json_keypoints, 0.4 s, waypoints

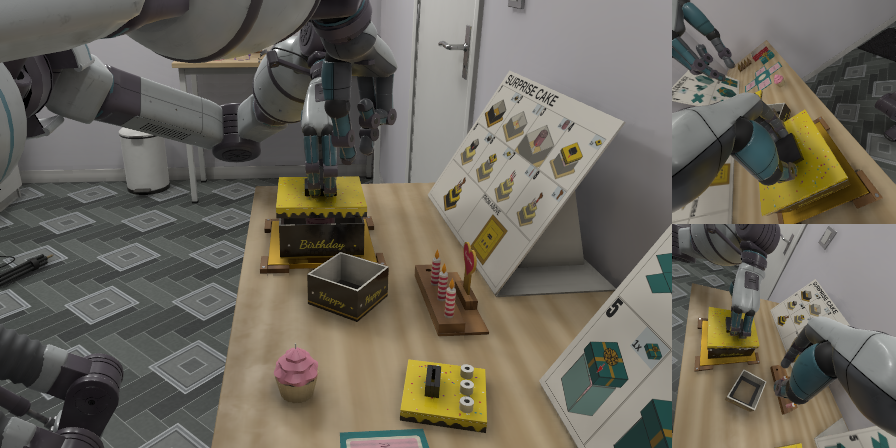R 625 -181 1024, 0 0 -100, 67 74 0, 13, tips 21 35 153, 23 82 155, 9 54 93. L 599 30 904, 0 0 -100, 9 100 0, 49, tips 21 -23 153, 30 -92 154, 6 -92 154. Base. Camera 487 -912 1239, 14 91 -40, 99 -15 0
{"right": {"points": [625.5, -180.5, 1144.0, 614.2, -192.8, 1024.1, 636.2, -168.7, 1024.0], "thumb": [21.4, 34.9, 152.8], "index": [23.1, 81.6, 155.1], "middle": [8.8, 54.2, 92.9]}, "left": {"points": [599.3, 30.0, 1023.8, 602.1, 63.9, 903.7, 596.0, -4.5, 903.9], "thumb": [21.5, -22.9, 153.1], "index": [30.1, -91.7, 154.5], "middle": [6.1, -92.4, 154.5]}, "base": [0.0, 0.0, 0.000]}

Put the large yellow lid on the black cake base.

{"right": {"points": [625.6, -180.3, 1143.8, 614.3, -192.6, 1023.9, 636.2, -168.6, 1023.8], "thumb": [22.0, 35.3, 152.8], "index": [23.5, 81.1, 154.7], "middle": [8.0, 54.3, 92.6]}, "left": {"points": [598.2, 31.4, 1019.2, 601.4, 57.7, 899.1, 596.6, 4.2, 899.3], "thumb": [23.2, -42.0, 149.9], "index": [29.6, -79.1, 152.3], "middle": [6.4, -86.0, 153.1]}}
